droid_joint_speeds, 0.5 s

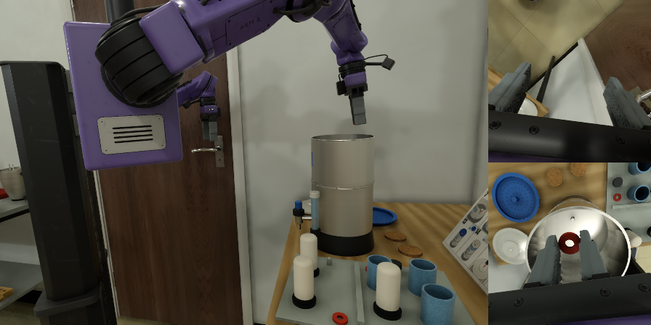R joints 119 7 52 59 97 93 47, 631 -88 363, 11 -8 -99, -58 -81 0, 27. L joints 149 110 46 135 -35 -145 90, 326 385 312, 0 0 -100, 0 100 0, 94. Torso joints 845. Base. Camera 47 -699 398, 35 92 -17, 93 -37 -6

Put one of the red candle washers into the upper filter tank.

[-0.04, 0.03, 0.00, 0.06, -0.02, -0.07, 0.07, 0.73, 0.00, 0.00, 0.00, 0.00, 0.00, 0.00, 0.00, 0.00, 0.000, 0.000, 0.000, 0.000]
